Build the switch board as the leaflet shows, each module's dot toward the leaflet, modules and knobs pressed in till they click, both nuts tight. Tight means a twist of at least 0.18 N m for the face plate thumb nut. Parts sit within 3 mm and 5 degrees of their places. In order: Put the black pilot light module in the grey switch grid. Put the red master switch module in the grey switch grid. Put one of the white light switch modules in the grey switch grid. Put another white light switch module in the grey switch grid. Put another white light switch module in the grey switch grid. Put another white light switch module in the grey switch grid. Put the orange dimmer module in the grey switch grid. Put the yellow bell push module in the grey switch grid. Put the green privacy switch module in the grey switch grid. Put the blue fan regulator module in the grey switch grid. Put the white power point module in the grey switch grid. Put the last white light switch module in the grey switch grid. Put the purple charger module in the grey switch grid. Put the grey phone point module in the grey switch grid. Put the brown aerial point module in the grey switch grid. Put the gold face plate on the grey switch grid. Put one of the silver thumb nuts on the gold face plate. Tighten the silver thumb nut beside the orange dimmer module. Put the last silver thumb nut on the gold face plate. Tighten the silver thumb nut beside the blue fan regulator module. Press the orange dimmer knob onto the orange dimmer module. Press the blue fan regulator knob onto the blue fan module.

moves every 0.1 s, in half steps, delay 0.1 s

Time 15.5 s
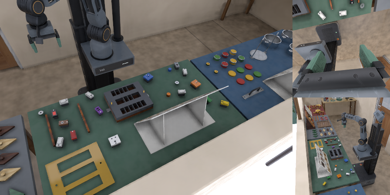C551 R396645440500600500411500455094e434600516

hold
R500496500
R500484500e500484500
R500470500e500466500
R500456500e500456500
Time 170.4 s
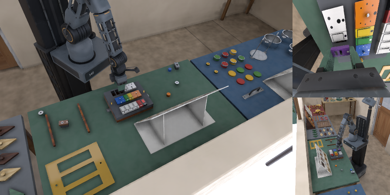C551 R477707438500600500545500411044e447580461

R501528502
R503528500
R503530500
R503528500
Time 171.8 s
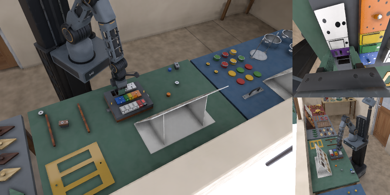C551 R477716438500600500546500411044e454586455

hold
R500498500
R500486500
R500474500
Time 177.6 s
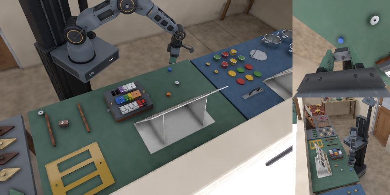C551 R556702494501600501477501403044e484607489

R395502423500588503500
R393504425500588503500
R393502425500588500500
R395502423500588500500
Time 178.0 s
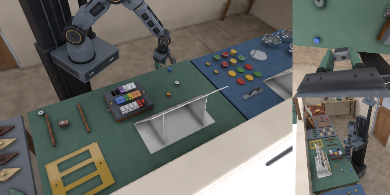C551 R534701478501600501424501435044e472593481

R393502425501586502500
R394502426500586503500
R393500427500588503500
R393500427500588503500
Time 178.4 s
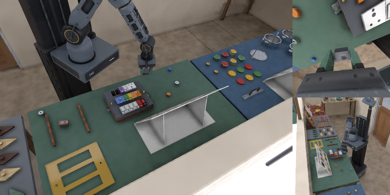C551 R511702462501600501400501494044e461584474

R393500425500588500500
R393498425500586500500
R400500432500580503500
R415502441500572503500
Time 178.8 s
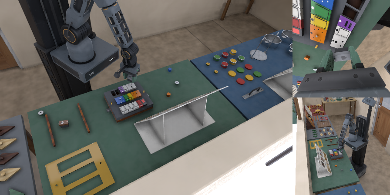C551 R488701446502600501417501555044e449579467

R432508451498560501500
R447514462498544501500
R465518476500528503500
R483518487500514500500
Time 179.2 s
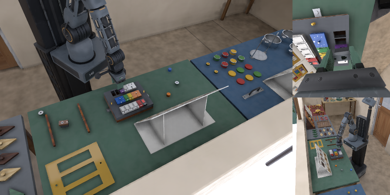C551 R473703436501600500448500585044e443578462

R494514495500506500500
R497510500
R500506500
hold
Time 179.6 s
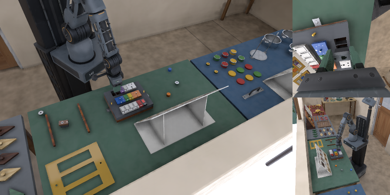C551 R471706434501600500454500589044e444580459

hold
hold
R501506502
R501512502
R503516500
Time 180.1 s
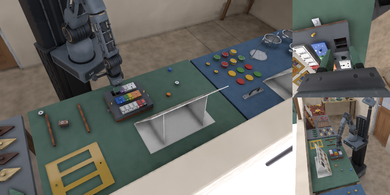C551 R471707435501600500454500589044e445580459

R503518500
R502522499
R502526499
R500528500
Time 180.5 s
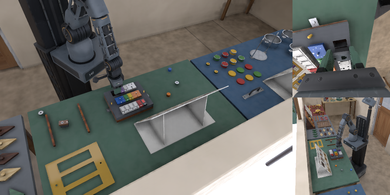C551 R471711435501600500454500589044e448582456

R503528500
R503524500
R503518500
R503508500
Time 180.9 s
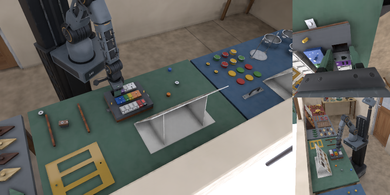C551 R471716435501600500454500589044e452586453

R503504500
hold
hold
R500502500500500500520
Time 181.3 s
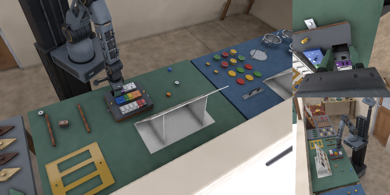C551 R471716435501600500454500589044e452586453

hold
hold
hold
hold
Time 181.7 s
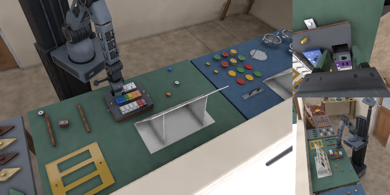C551 R471716435501600500454500589063e452586453

R500496500
R500486500
R499474498
R491464494500494500500
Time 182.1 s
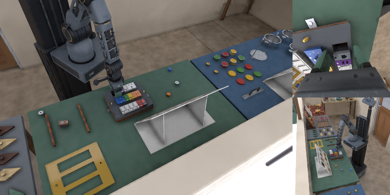C551 R471714435501600500454500589064e451585453

R481460484500488500500
R461472467500478500500
R442490451500466500500
R423500435500454500500
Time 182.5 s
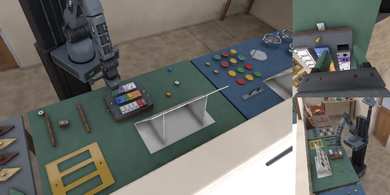C551 R465707430501600500443501582064e443580456

R409502423500446500500
R403504418500442500500
R401504416498442501500
R400504417498442501500
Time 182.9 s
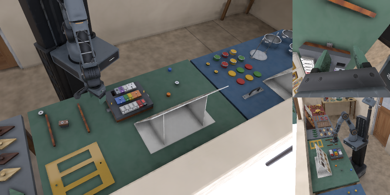C551 R446708413502600501416501554064e434581448

R398502418498440501500
R400502417498440501500
R403502418498442501500
R413504425500448503500
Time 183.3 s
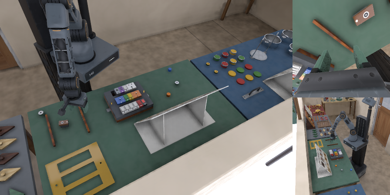C551 R425708396502600501401502514064e423585440

R423508435500456503500
R442520451498466501500
R461530467498476501500
R479532481498486501500
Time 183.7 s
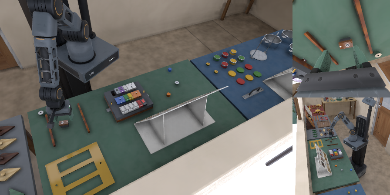C551 R411711384501600501401502484064e415591432

R491528491
R498520497
R502512499
hold
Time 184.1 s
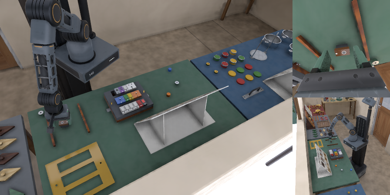C551 R409716382501600501402501480064e413595428

hold
hold
R498508501500498500500
R497516502
R497520502
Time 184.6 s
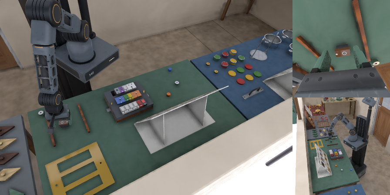C551 R409717382501600500402501480064e413596427

R498518501
R500514500
R500508500
hold
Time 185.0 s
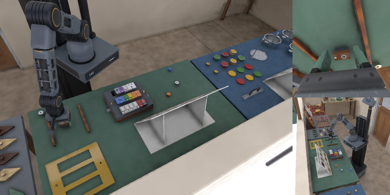C551 R408721382501600500402501479064e412598425

hold
hold
R500500500500500500472
hold
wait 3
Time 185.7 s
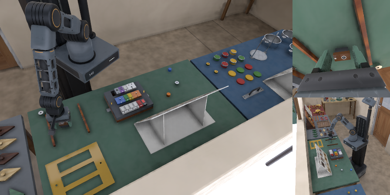C551 R408721382501600500402501479055e412598425

hold
hold
hold
R501492502
R502480503500502500500
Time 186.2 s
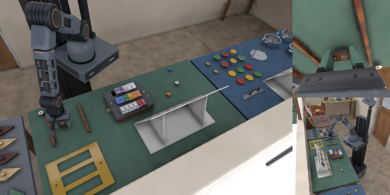C551 R408721382501600500402501479044e412598425

R514460512500508500500
R528440524500518500500
R548430542500532500500
R568434559502546499500
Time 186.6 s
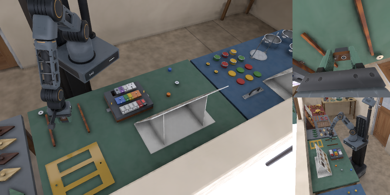C551 R413711386501600500401501489044e414592431

R585448572503554500500
R592466579503560500500
R596480584502564499500
R598492587500564497500
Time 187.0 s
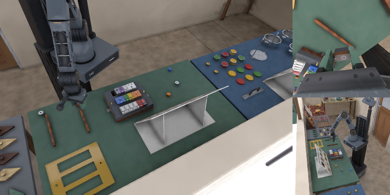C551 R430701401500600500404500530044e423581445

R599498588502564499500
R598502587502564499500
R591502580502560499500
R579502571502554499500
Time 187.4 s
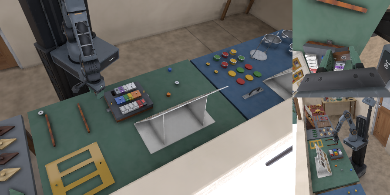C551 R451701420500600500428500570044e431577456

R565504559502544499500
R551512542502532499500
R534518527502522499500
R518518511
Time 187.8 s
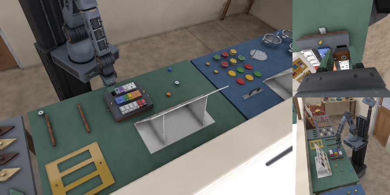C551 R463702431500600500451500587044e438577461

R505512504499504498500
R501508502
hold
R502502499
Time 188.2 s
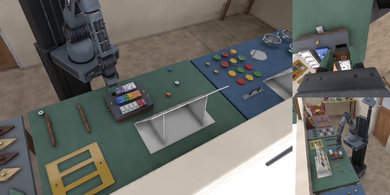C551 R465705432501600500454500589044e440578459

hold
hold
hold
R502506499
R505512496500498500500
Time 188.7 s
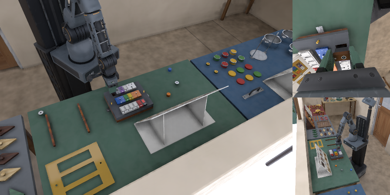C551 R465705432501600500454501589044e441579459

R505520496
R502526499
R501532502
R502532499
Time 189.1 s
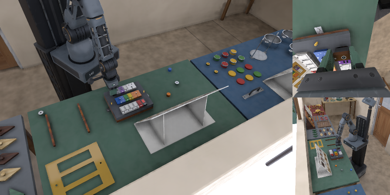C551 R466710432501600500453500588044e444581455

R502530499
R502528499
R502524499
R502520499
